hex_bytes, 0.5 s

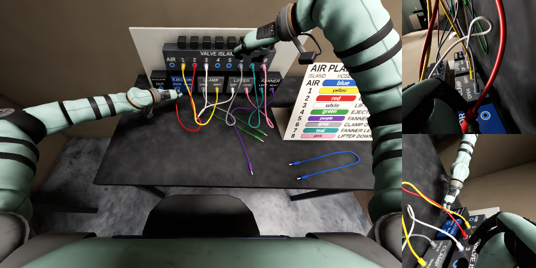R 137 228 401, 3 89 45, -98 -6 17, 13, tips 14 21 90, 14 58 91, 6 36 62. L -117 442 499, 14 55 82, -98 21 3, 3, tips 14 -27 90, 15 -47 91, 6 -38 53. Base. Head 0 52. Camera 521, 0 85 52, 100 0 0

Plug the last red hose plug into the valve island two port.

800800800800800800D5280080080080080080080080080086877A86E80B96B7DBFFF7F086783E7E57A18438008007F2800800800800800
